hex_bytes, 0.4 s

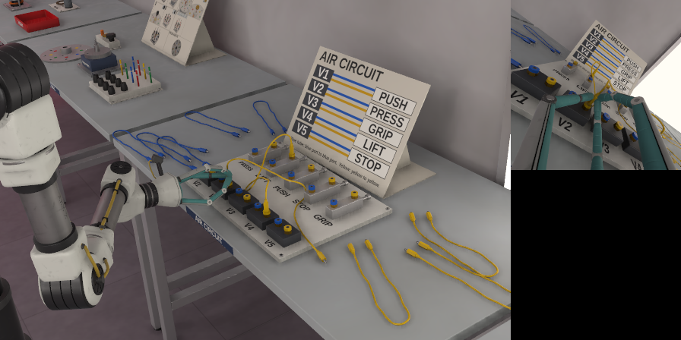R -132 838 1511, 83 13 54, 55 -11 -83, 5, tips 0 -12 198, 6 6 197, -2 6 197. Base. Camera 902, -3 48 88, 100 7 0

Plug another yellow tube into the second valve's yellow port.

7EC7F480380680780AD1E8008008007F37F87F37ED7F880C800800800
